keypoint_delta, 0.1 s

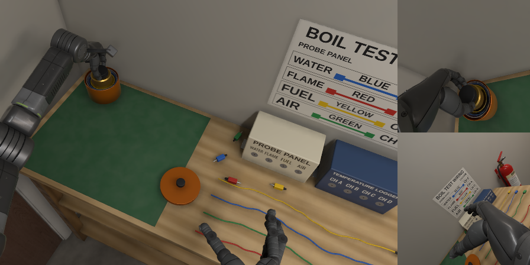R 107 528 180, -21 18 96, 98 3 21, 96, tips 15 -12 123, 21 106 124, 4 106 125, -13 107 122, -28 104 102. L -269 777 763, 2 100 3, -4 3 -100, 41, tips 21 -17 124, 24 -75 126, 6 -73 125, -10 -43 56, -22 -42 51. Base. Camera 887, 6 82 56, 100 -7 0

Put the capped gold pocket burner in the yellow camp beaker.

R501500500499500500499500500i500500500m500500500r500500500 L499525500503499516501500485t500484497i499509498m500508498r500500500l500500500 B500500500
